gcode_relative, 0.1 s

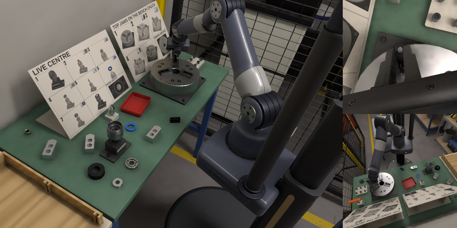R 672 -235 107, 34 -33 -88, -69 -73 0, 14. Base. Camera -177 749 863, 47 -57 -67, -70 -71 11

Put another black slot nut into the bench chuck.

G91 G1 X-6.5 Y6.0 Z0.0 A0.0 B0.0 C0.0 S9.4
